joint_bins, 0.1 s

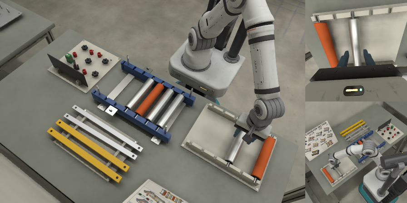R joints -48 23 105 0 51 47, 401 375 913, 0 0 -100, 2 -100 0, 45. Torso joints 416. Base. Camera 910 269 1722, -46 -29 -84, -56 83 2

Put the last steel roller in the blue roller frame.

128 130 129 128 126 128 105 128 128 128 128
